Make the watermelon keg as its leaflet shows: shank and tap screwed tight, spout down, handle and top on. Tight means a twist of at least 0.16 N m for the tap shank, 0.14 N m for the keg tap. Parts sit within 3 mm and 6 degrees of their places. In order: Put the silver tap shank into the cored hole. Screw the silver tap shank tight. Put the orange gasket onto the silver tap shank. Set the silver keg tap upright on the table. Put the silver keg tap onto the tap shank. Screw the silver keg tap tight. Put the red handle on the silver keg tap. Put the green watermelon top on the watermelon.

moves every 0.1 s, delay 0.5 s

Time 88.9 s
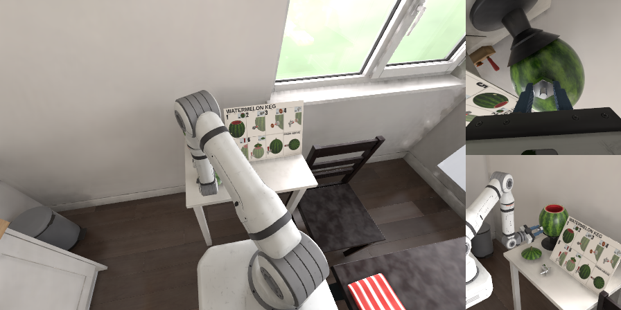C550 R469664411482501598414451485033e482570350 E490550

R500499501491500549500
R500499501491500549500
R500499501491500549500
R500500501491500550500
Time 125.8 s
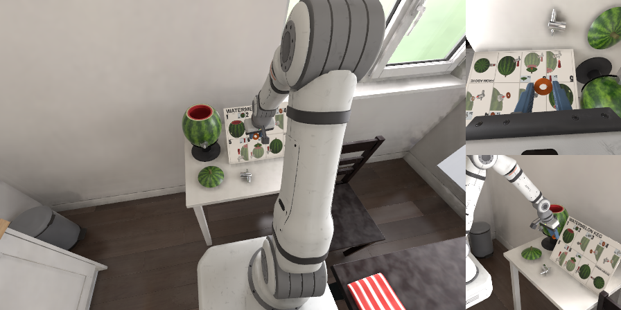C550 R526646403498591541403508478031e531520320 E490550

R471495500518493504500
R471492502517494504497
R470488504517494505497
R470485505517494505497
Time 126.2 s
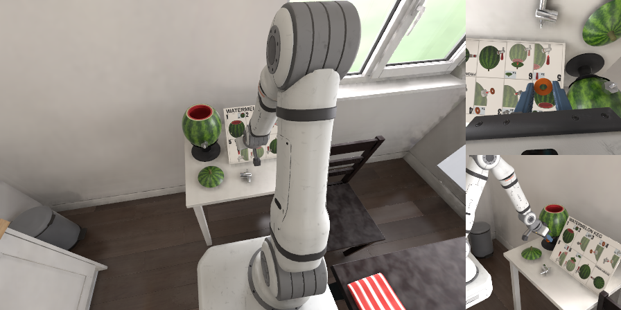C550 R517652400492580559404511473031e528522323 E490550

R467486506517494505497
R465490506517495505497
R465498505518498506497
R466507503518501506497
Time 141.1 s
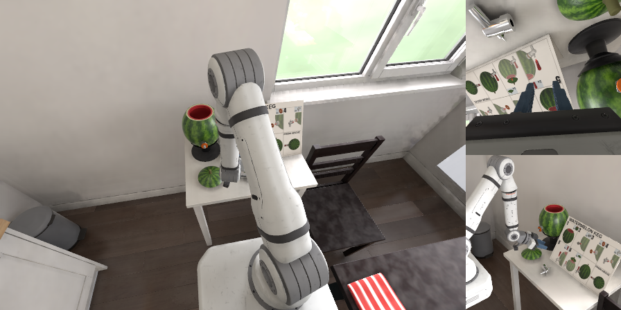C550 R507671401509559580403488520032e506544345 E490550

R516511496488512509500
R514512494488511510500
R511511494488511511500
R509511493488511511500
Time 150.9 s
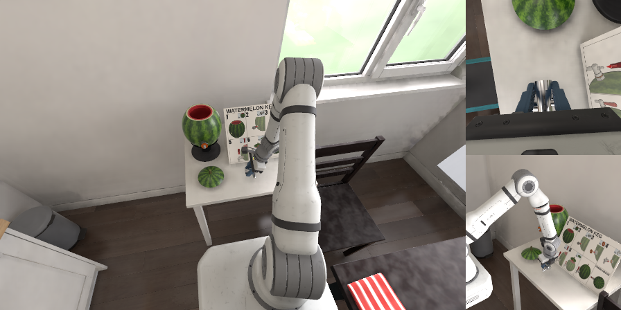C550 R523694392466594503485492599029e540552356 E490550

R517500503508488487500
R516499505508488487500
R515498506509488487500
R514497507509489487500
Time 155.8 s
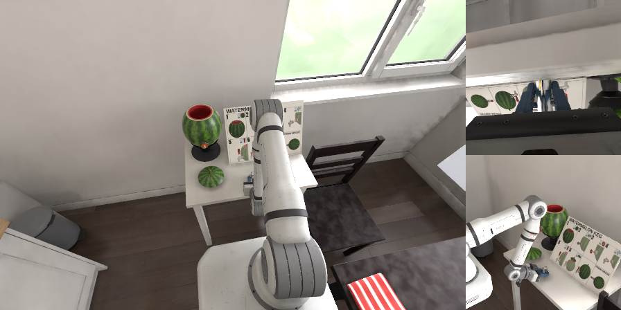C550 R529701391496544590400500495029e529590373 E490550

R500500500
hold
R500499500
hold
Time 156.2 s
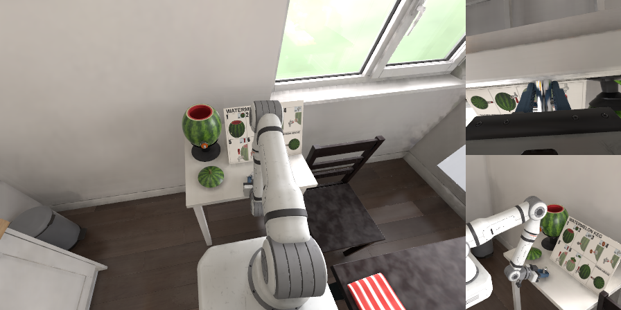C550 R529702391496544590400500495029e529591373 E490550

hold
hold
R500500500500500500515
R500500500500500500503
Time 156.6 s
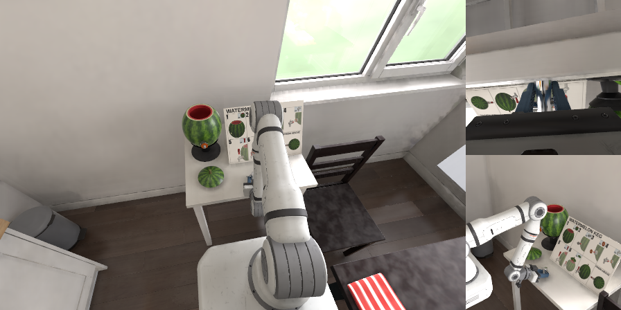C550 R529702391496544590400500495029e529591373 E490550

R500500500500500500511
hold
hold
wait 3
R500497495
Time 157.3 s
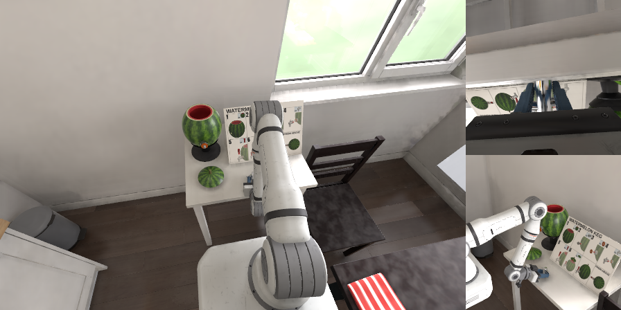C550 R529702391496544590400500495034e529591373 E490550

R500494490
R501492486500500500504
R501492485499499500500
R501492485496500500500
R500492486494501501500
R500492490493502503500
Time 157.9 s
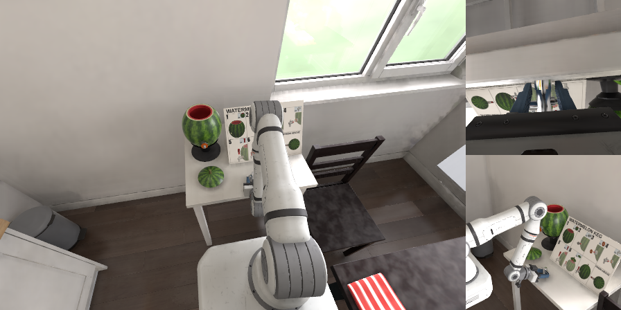C550 R529701389496544590400500495040e529591373 E490550

R501493495492502504500
R502492498491504506500
R501492498490506508500
R500492498489507510500
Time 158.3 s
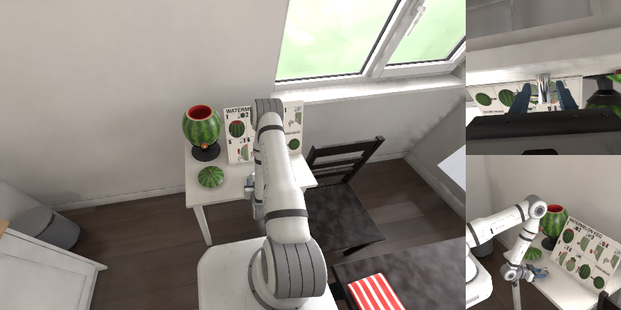C550 R529698383496548588400499496044e529587372 E490550

R500492499488508511500
R500492499488510511500
R499492500488511511500
R499493499488512511500
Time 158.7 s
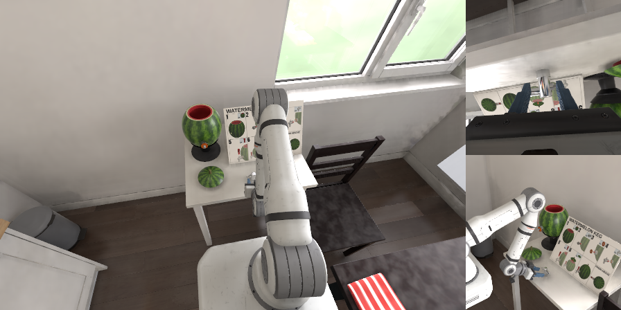C550 R529695382496556583400492500044e530579370 E490550

R500493500488512510500
R500494500488512510500
R500494501488512509500
R500495501488512509500
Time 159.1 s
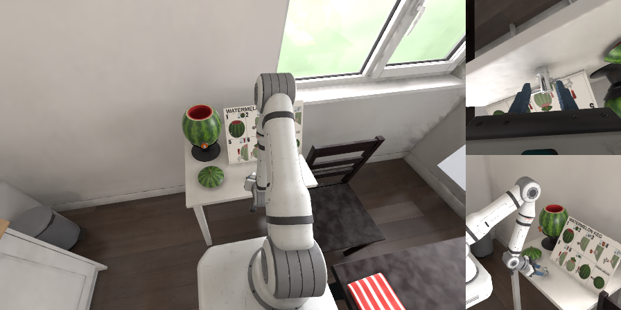C550 R529692381496568573403479515044e530565365 E490550

R500495502489512508500
R500495503489513508500
R500495503488514508500
R500495504488515507500
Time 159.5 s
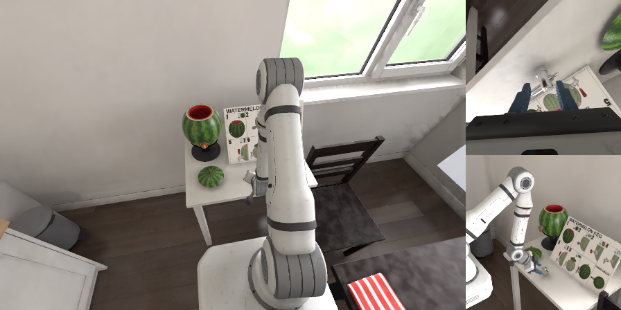C550 R529690381497579561411469535044e530553357 E490550

R500495505489515506500
R499495506489515506500
R499496506489515506500
R500497505490515505500
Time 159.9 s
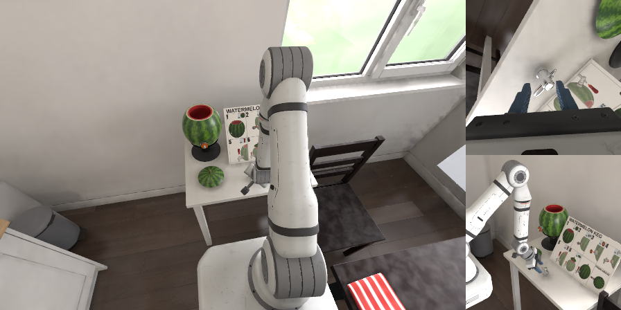C550 R529688382497587549423467555044e531545351 E490550

R500498505490515504500
R499498504491515503500
R500499504491514503500
R500500504492513502500
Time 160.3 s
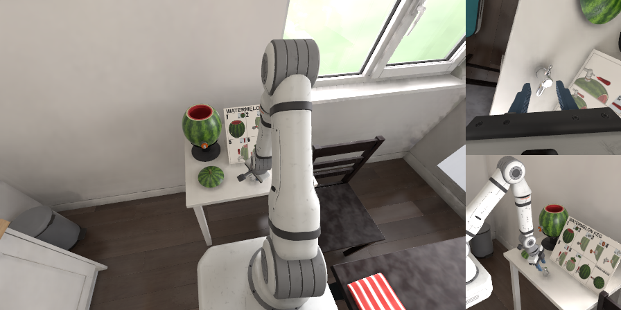C550 R529686384498594533442472577044e531539346 E490550

R500500504492512502500
R499500504492512501500
R499501504493512501500
R500501504493512501500
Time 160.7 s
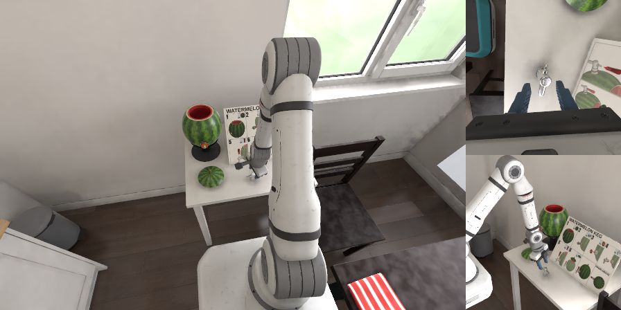C550 R529685386499598521461480590044e531539346 E490550

R501502504493511500500
R501501504493511500500
R500502504494511500500
hold
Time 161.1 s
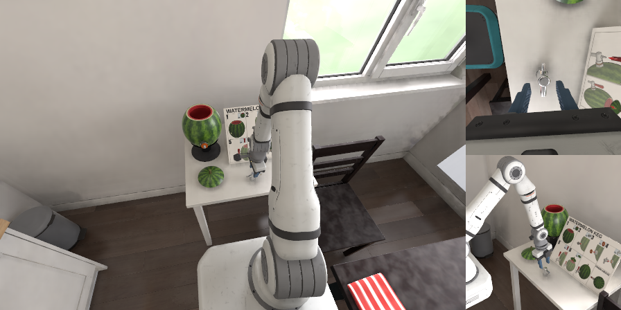C550 R529686387499599510477490597044e531540347 E490550

R500501501499503500500
hold
hold
R500500500500499500500
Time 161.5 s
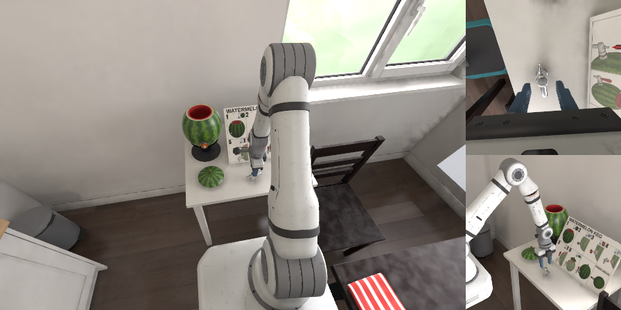C550 R529686389500600501493499600044e531543349 E490550

R499502499500497500500
R499504498500495500500
R500505497500495500500
R500505498500496500500
R500506498500497500500
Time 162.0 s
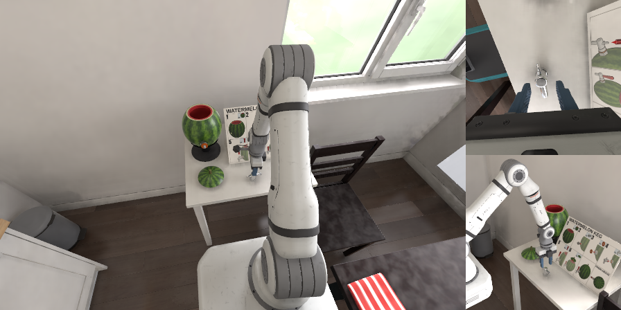C550 R529687389500600500496500600044e531543350 E490550

R500506498500497500500
R500506499499497500500
R500505499
R500506500500499500500
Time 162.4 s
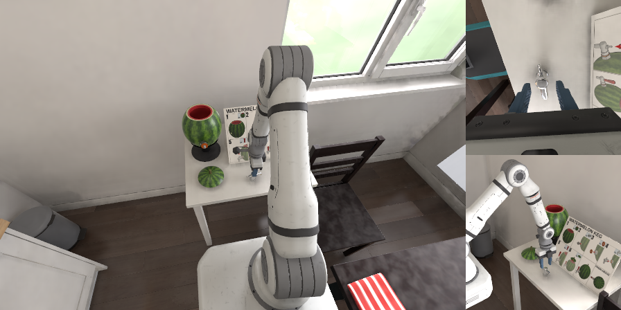C550 R528688389500600500490500600044e531544351 E490550

R500506499
R500506500
R500506500
R500506500
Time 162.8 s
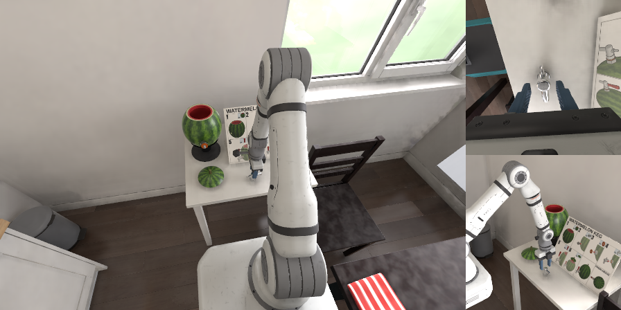C550 R528691388500600499486501599044e530546352 E490550

R500505500
R500505501
R500505500
R500506500
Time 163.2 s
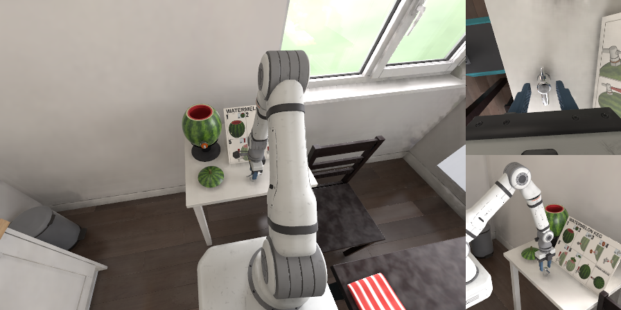C550 R528693388500600499485501599044e530548354 E490550

R500506500
R501506500
R501505500
R501504500
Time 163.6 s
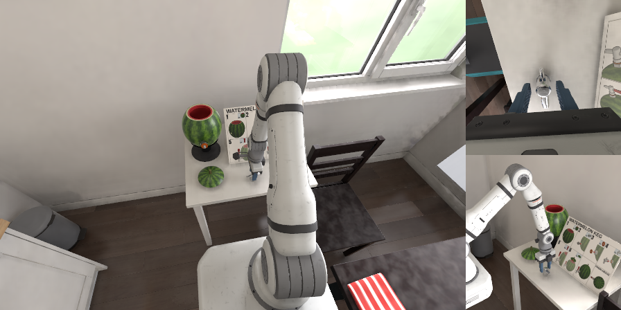C550 R528695388500600499485501599044e530550355 E490550

hold
hold
hold
R500499499500500500460
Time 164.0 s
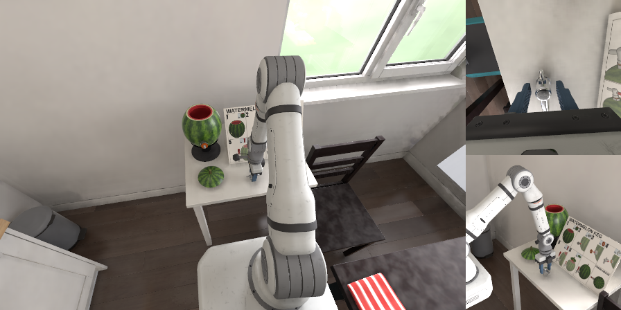C550 R529698388500600499485501599044e530552357 E490550

R500500499500500500460
R500500500500500500460
R500500500500500500466
hold
hold
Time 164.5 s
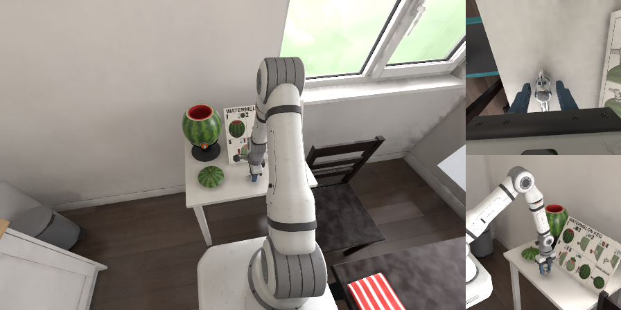C550 R529699388500600499485501599044e530552357 E490550

hold
hold
R500491500
R500481499
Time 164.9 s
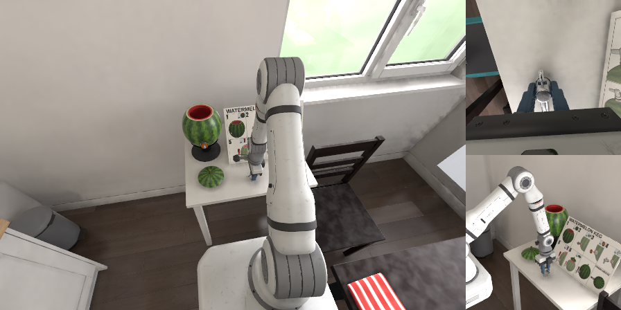C550 R529699388500600499485501599025e530552357 E490550

R500468499
R499460499502498500500
R497457501505490500500
R495459503508481500500
R493465505509473499500
R493471506509469498500
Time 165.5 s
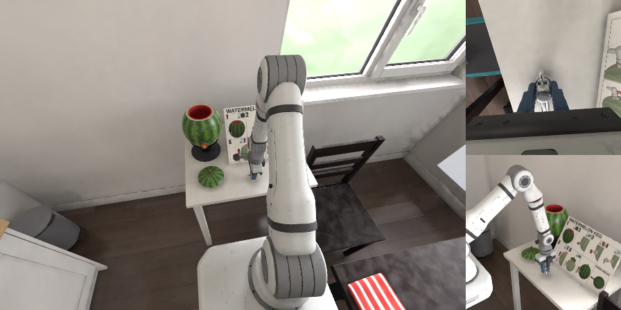C550 R529694388500600499485501599025e530547353 E490550

R492478505509468496500
R492483505509468496500
R491487504508468495500
R491489504508467494500
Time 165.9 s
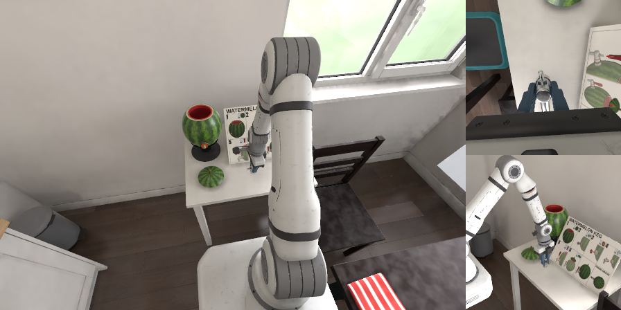C550 R527678389499600507468493594025e530535341 E490550

R491492502507467493500
R490494500507468493500
R490497499507468492500
R489500498508468491500
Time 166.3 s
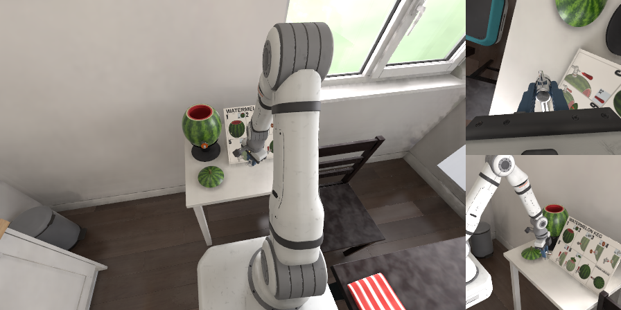C550 R524669391498598519430485570025e529529335 E490550

R489502499509468491500
R489503499509469491500
R489502500510470490500
R489501500511470489500
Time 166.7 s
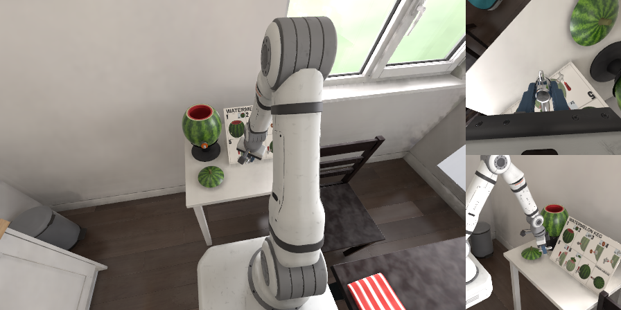C550 R520666392496596528405488530025e527527332 E490550

R488500501513470488500
R488500502513471488500
R487499503514472487500
R487497503515472487500
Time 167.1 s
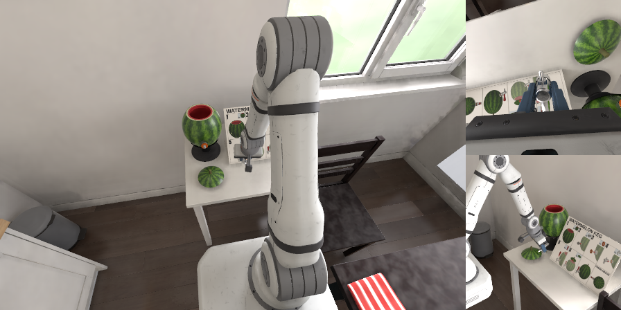C550 R516667392494593537401499485025e525528332 E490550

R486495503516473486500
R485494503517474486500
R484493503517475485500
R483492503518475485500
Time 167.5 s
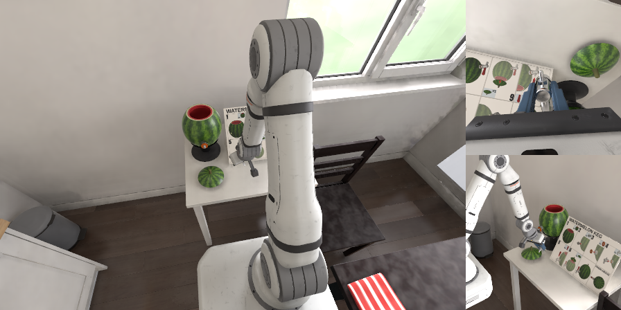C550 R511667392491586550417521449025e523529333 E490550

R482490503518476484500
R481490502519477484500
R479489502520479483500
R478488502521479483500
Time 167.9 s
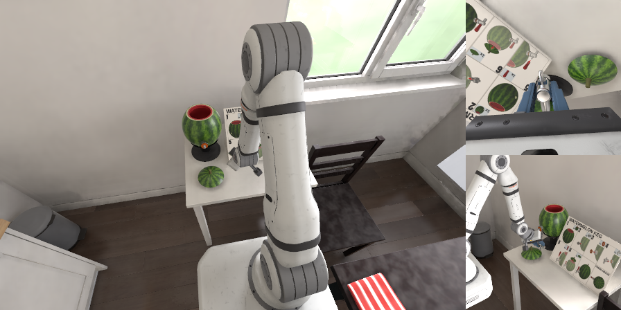C550 R505666394485575564447548431025e519531335 E490550

R477487501521480482500
R476487501521481481500
R475489501522483480500
R475492502523485479500
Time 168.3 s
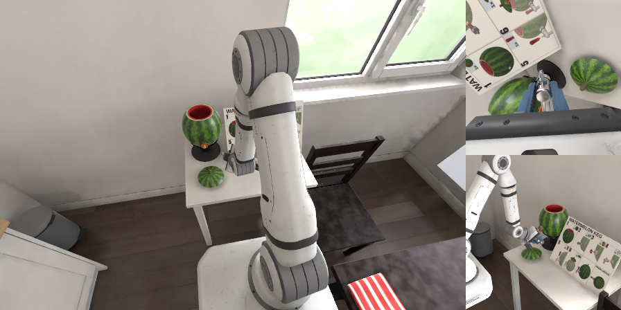C550 R499662395478564574479571433025e516533337 E490550

R478497502523489478500
R481501502523493477500
R484505500522497475500
R486508498522499474500
